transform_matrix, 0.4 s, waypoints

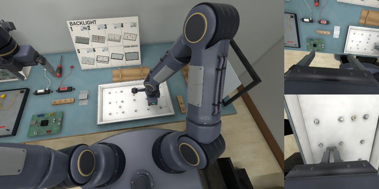R 351 -105 30, 0 0 -100, 100 -1 0, 12. L 388 339 334, 0 0 -100, 0 -100 0, 110. Base. Head -8 62. Camera 37 -9 736, 47 -7 -88, -15 -99 0
right matrix: 0.010 1.000 -0.004 0.351 1.000 -0.010 -0.002 -0.105 -0.002 -0.004 -1.000 0.030; gripper: 0.012
left matrix: 1.000 0.000 -0.002 0.388 0.000 -1.000 0.000 0.339 -0.002 0.000 -1.000 0.334; gripper: 0.110
base: 0.000 0.000 0.000
head: -0.148 1.079

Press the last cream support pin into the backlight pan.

right matrix: 0.010 1.000 0.001 0.351 1.000 -0.010 0.003 -0.104 0.003 0.001 -1.000 0.035; gripper: 0.009
left matrix: 1.000 0.000 -0.001 0.388 0.000 -1.000 0.000 0.339 -0.001 0.000 -1.000 0.334
base: 0.000 0.000 0.001
